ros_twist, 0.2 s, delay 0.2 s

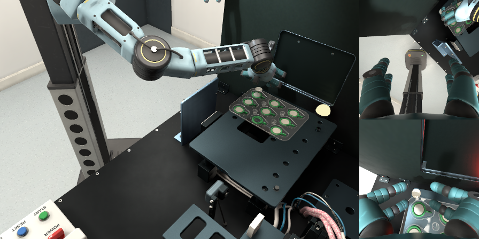R 645 -189 180, 35 53 -78, 83 -55 0, 37, tips 19 -27 111, 19 26 111, -19 26 111, -19 -27 111. L 453 -63 443, 0 0 -100, 0 -100 0, 112, tips 19 66 131, 19 -66 131, -19 -66 131, -19 66 131. Camera 329 -1003 786, 2 72 -70, 100 -3 -1

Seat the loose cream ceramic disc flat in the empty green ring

right_twist: {linear: {x: 0.002, y: 0.006, z: -0.004}, angular: {x: 0.00, y: 0.00, z: 0.00}}
right_gripper: {position: 0.037}
right_thumb: {thumb_x: 0.000, thumb_y: 0.000, thumb_z: 0.000}
right_index: {index_x: 0.000, index_y: 0.000, index_z: 0.000}
right_middle: {middle_x: 0.000, middle_y: 0.000, middle_z: 0.000}
right_ring: {ring_x: 0.000, ring_y: 0.000, ring_z: 0.000}
left_twist: {linear: {x: 0.000, y: 0.000, z: 0.000}, angular: {x: 0.00, y: 0.00, z: 0.00}}
left_gripper: {position: 0.112}
left_thumb: {thumb_x: 0.000, thumb_y: 0.000, thumb_z: 0.000}
left_index: {index_x: 0.000, index_y: 0.000, index_z: 0.000}
left_middle: {middle_x: 0.000, middle_y: 0.000, middle_z: 0.000}
left_ring: {ring_x: 0.000, ring_y: 0.000, ring_z: 0.000}
